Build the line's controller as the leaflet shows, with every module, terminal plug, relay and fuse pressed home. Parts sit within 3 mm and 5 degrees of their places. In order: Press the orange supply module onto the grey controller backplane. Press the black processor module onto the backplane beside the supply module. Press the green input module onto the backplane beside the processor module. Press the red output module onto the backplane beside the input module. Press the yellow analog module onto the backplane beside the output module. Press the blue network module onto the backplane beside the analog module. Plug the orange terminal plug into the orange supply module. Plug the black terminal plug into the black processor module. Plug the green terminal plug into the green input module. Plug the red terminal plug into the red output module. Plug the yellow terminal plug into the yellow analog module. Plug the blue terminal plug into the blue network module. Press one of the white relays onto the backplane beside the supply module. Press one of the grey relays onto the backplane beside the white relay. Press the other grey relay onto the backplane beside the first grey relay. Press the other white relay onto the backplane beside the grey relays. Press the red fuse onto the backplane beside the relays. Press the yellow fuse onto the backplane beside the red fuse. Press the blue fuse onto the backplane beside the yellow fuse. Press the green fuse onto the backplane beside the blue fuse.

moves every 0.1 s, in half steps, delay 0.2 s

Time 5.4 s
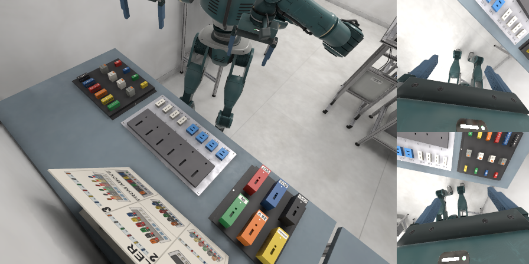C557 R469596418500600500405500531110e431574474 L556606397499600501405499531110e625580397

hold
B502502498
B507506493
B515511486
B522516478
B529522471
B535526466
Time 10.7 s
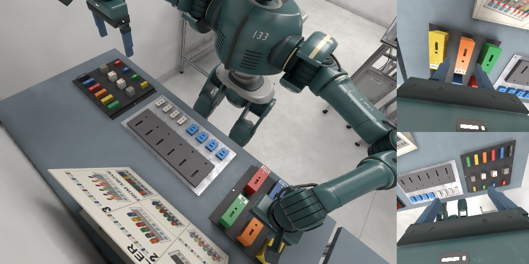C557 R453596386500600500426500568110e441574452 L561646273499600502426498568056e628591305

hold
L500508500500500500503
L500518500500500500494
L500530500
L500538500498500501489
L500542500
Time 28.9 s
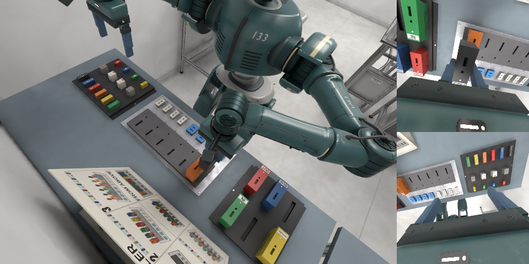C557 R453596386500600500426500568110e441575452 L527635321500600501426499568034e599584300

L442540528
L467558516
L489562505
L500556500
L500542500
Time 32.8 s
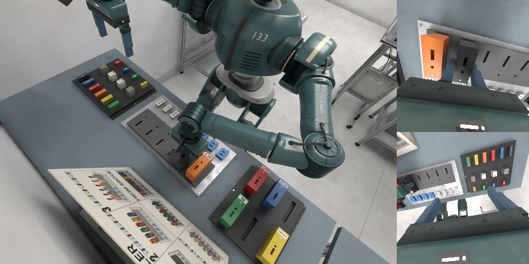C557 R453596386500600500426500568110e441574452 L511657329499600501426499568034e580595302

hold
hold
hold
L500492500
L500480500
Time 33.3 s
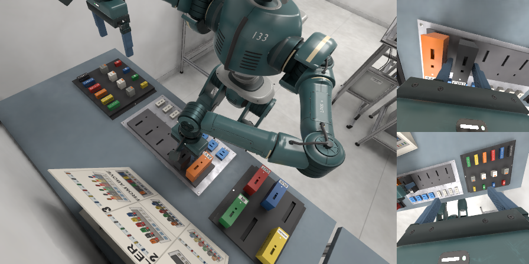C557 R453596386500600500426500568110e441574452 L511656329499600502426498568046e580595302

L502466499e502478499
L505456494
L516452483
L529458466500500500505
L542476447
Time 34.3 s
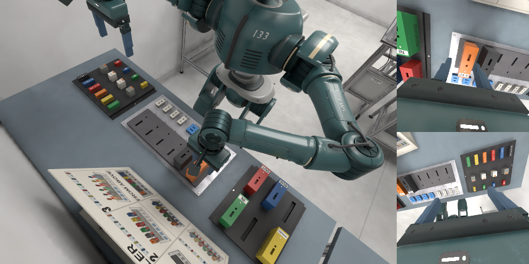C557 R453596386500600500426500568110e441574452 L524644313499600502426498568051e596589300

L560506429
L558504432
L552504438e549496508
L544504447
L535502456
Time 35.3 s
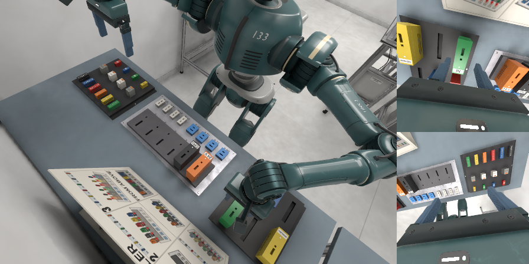C557 R453596386500600500426500568110e441574452 L547646285500600502426499568056e620590302

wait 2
L500508500500500500503
L500516500500500500495
L500530500
L499540498500500500489
L499544498
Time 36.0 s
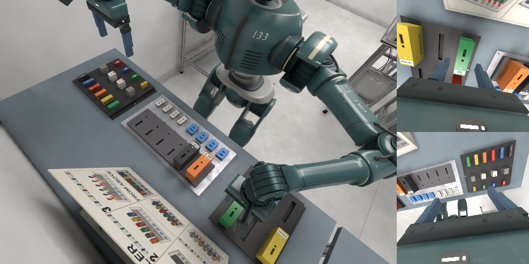C557 R453596386500600500426500568110e441574452 L547648285500600502426499568058e620591302

L500540500
L500528500
L500518500
L498508501
hold
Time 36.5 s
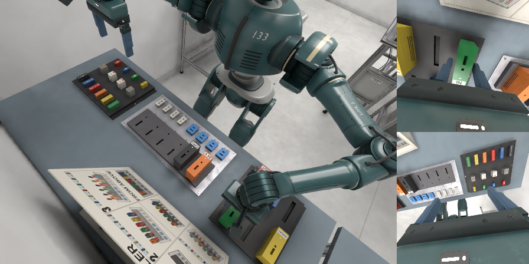C557 R453596386500600500426500568110e441574452 L547658285500600502426499568047e619594302

L500500500
L500500500500500500460
L500500500500500500460
L500500500500500500460
L500500500500500500466
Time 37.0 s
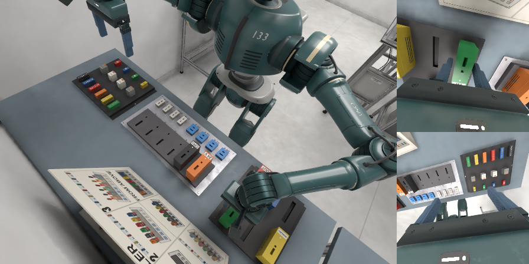C557 R453596386500600500426500568110e441574452 L547659285500600502426499568043e619595302

hold
hold
L500494500
L500488500
L500476500
L501464502
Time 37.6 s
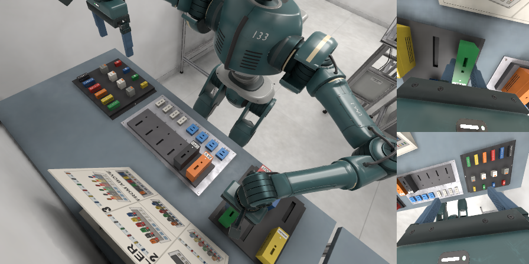C557 R453596386500600500426500568110e441574452 L547658285500600502426499568034e619595302

L498446501
L498434501
L497426505
L491424511e494468500
L473440529
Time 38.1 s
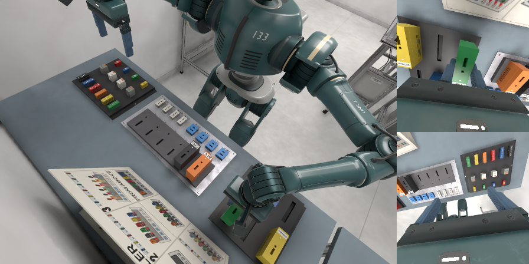C557 R453596386500600500426500568110e441574452 L547648285500600502426499568034e620591302

L455464550
L446486561500500500500
L443496566
L443498566
L441498566
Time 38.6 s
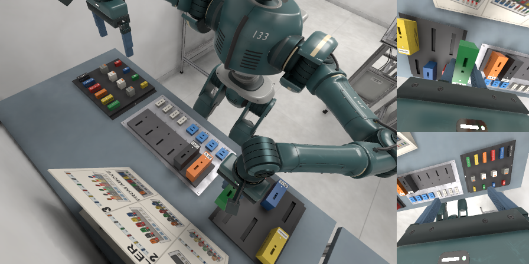C557 R453596386500600500426500568110e441574452 L539635294500600501426499568034e613586301

L442498564
L443500566e438488502
L443500566
L441498566
L441498566
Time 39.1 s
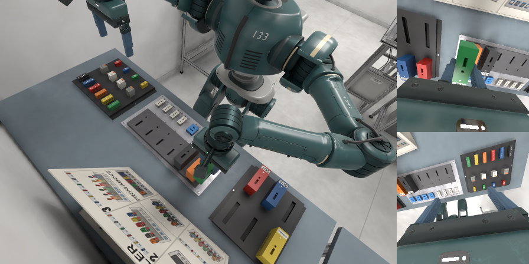C557 R453596386500600500426500568110e441574452 L524635312500600501426499568034e597584300

L441500566
L443498566
L443502566
L451522557
L462544545
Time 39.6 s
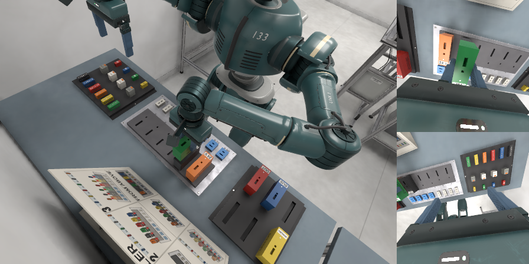C557 R453596386500600500426500568110e441574452 L508634329500600501426499568034e578583304

L480558523
L494562506
L502554499
L502542499
L500528500e498506501
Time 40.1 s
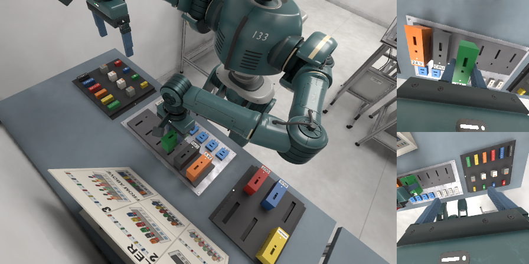C557 R453596386500600500426500568110e441574452 L500646339500600501426499568034e568588307

L500518500
hold
L500502500
hold
hold
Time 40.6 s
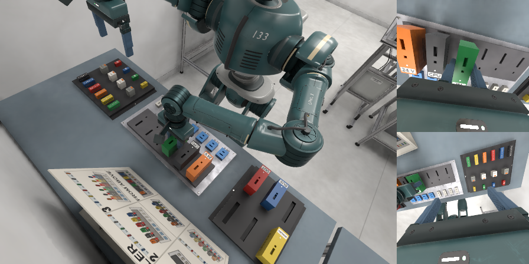C557 R453596386500600500426500568110e441574452 L500653339500600502426499568034e567591307

L499502498
L499506496
L499508498
L500506500
L500506500
L500506500
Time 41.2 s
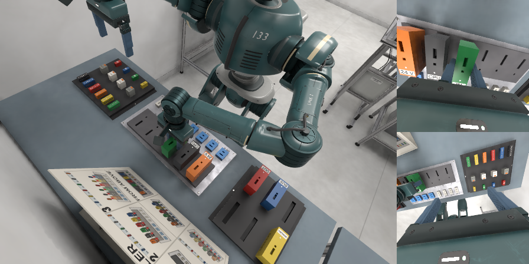C557 R453596386500600500426500568110e441574452 L500654338500600501426499568034e567592307

L500506500
L500508500
L500510500
L500512500
L500512500
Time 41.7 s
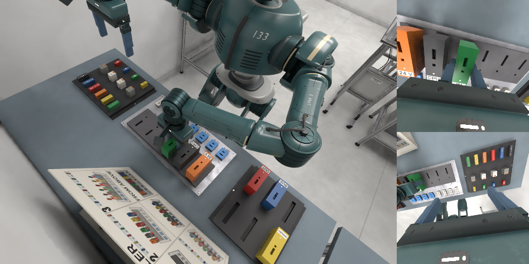C557 R453596386500600500426500568110e441574452 L500655339500600502426499568034e567592307

L500514500
L500516500
L500518500
L500520500
L500522500
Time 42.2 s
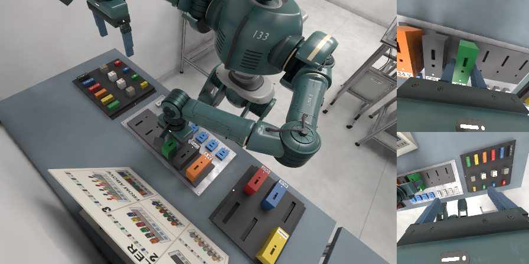C557 R453596386500600500426500568110e441574452 L500656339500600501426499568034e567593307

L500520500
L500520500
hold
L500518500
L498512501
L498506501
L498500501
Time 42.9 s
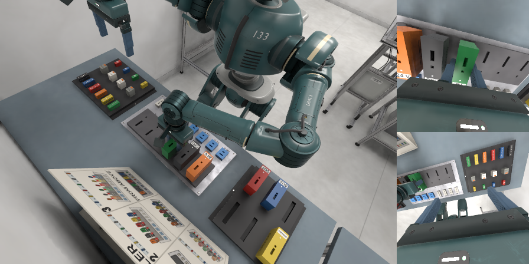C557 R454596386500600500426500568110e441574452 L500657339500600501426499568034e567593307

L498496501
L498494501
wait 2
L498496501500500500514
L498496501500500500512
hold
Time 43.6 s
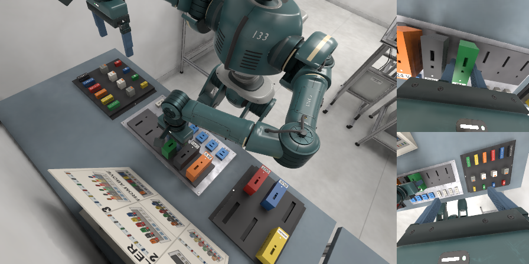C557 R453596386500600500426500568110e441574452 L500657339500600501426499568034e567593307

hold
hold
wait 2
L500492500
L500480500
L502464499
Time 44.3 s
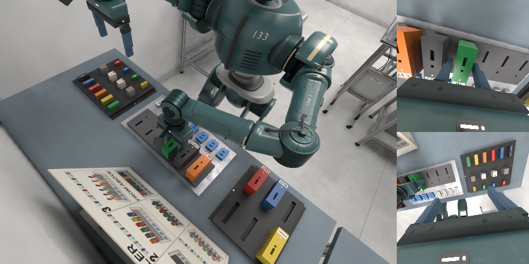C557 R453596386500600500426500568110e441574452 L499656339500600501426499568046e567593308

L507456496
L522452489
L541458483
L563474474
L578494469500500500505
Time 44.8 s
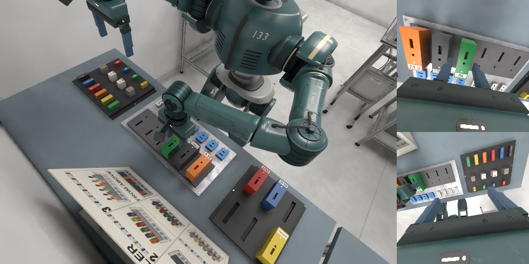C557 R453596386500600500426500568110e441574452 L501647338500600501426499568046e569589307

L582502466
L582504466
L584504466
L584502466
L582502468e592496501
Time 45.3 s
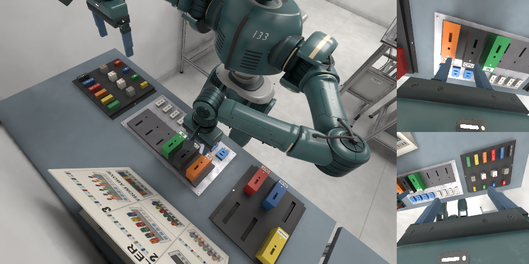C557 R453596386500600500426500568110e441574452 L521644330499600501426498568051e590588301

L582502468501500497504
L584502468
L584502466500500500503
L582506466
L582506466
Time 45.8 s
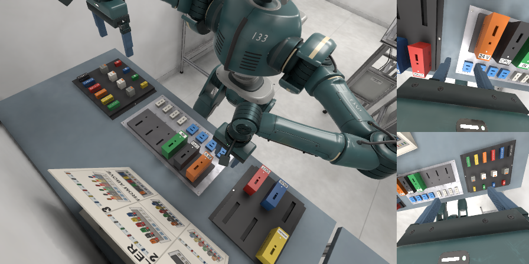C557 R453596386500600500426500568110e441575452 L543645321499600502426498568055e615588301

L574504469
L565502472e566500532
L552500478
L541500483
L528502489
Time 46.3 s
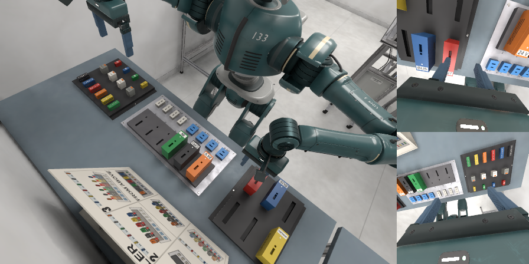C557 R453596386500600500426500568110e441574452 L563646312499600501426498568056e638591309

L517500493
hold
hold
hold
L500508500499500498503
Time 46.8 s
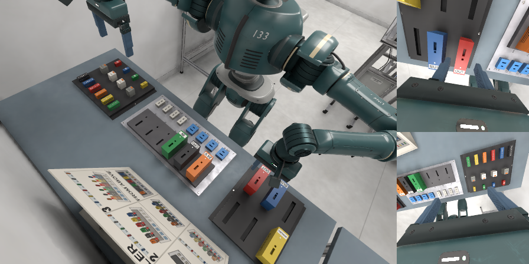C557 R453596386500600500426500568110e441574452 L570646310499600501426498568056e645591313

L500518500500500500495
L499530498
L501540497500500500489
L502542499
L500540500
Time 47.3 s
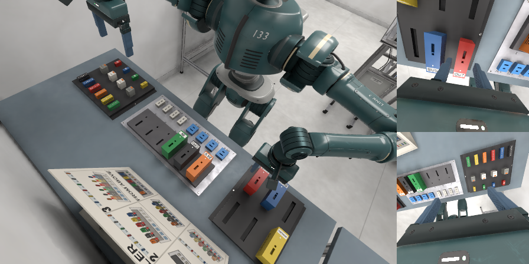C557 R453596386500600500426500568110e441574452 L570651309499600501426499568048e645592313

L500530500
L500518500
L501508502
L500502500500500500503
L500500500
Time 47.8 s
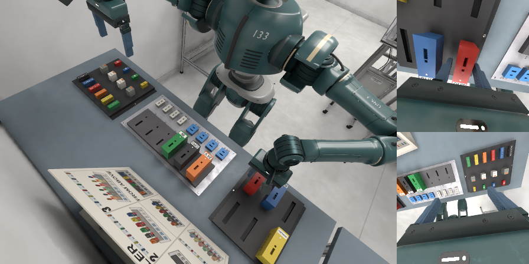C557 R453596386500600500426500568110e441574452 L570659309500600501426499568048e644594313

L500500500500500500460
L500500500500500500460
L500500500500500500460
L500500500500500500462
hold
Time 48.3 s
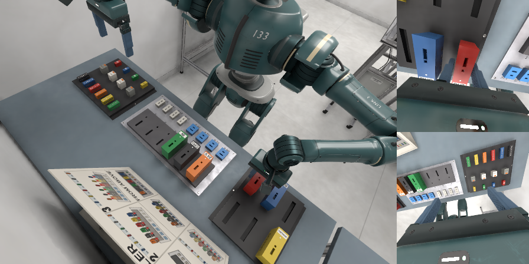C557 R453596386500600500426500568110e441574452 L570659309500600501426499568035e644594313

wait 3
L500494500
L500486500
L500474500
L500464500
L500448500
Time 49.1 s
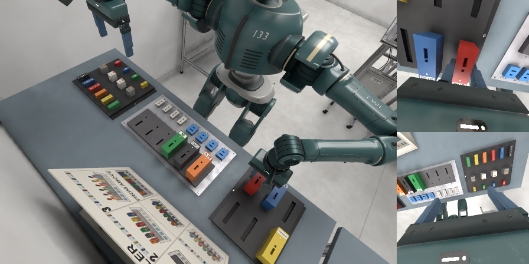C557 R453596386500600500426500568110e441574452 L570658309500600501426499568034e644593313

L498436501
L496426501
L489426505
L465444517
L440466529e437478465
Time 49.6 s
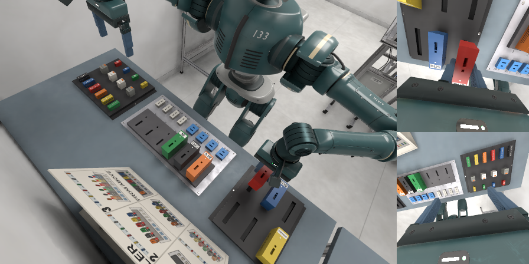C557 R453596386500600500426500568110e441574452 L570643310499600501426499568034e645591313

L425484536
L421492537
L422498539
L422500539
L420500539e409482482
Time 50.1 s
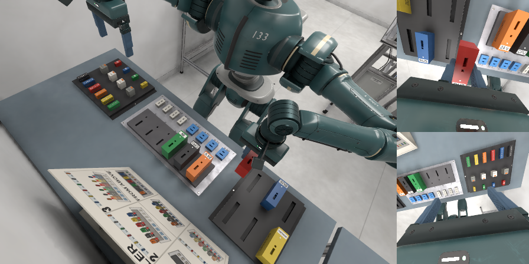C557 R453596386500600500426500568110e441574452 L555635317500600501426499568034e628586305

L419500537
L421498537
L421498537
L421498537
L419498537
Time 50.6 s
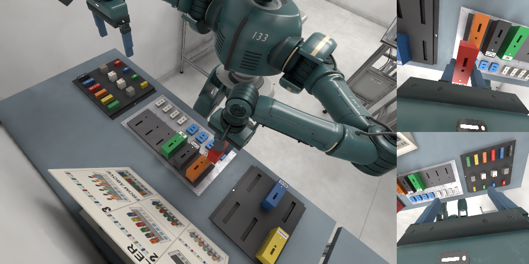C557 R453596386500600500426500568110e441574452 L534635327500600501426499568034e603583300

L421498537
L423500536
L422500539
L422498539e421492529
L421498537
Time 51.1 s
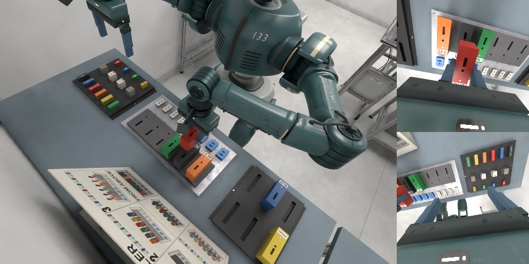C557 R453596386500600500426500568110e441574452 L513635337500600501426499568034e580582304

L423504536
L434526531
L447544525
L469558514
L489562504
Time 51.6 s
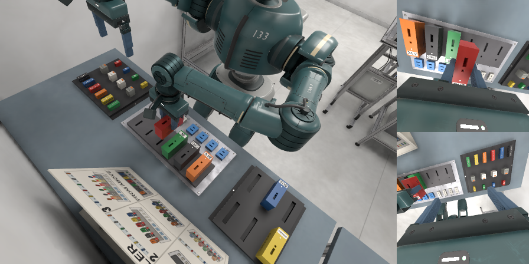C557 R453596386500600500426500568110e441574452 L493636347500600501426499568034e559582313

L500556500
L502544499
L502528499
L502516499
hold
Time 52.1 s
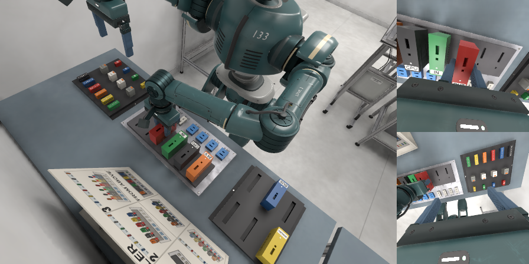C557 R453596386500600500426500568110e441574452 L489651349500600501426499568034e555590315

hold
hold
L499502498
L499506498
L500508500
L500506500
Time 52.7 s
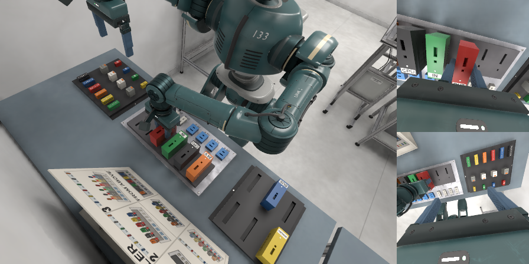C557 R453596386500600500426500568110e441574452 L489653348500600501426499568034e555591315

L500506500
L500506500
L500506500
L500508500
L500508500
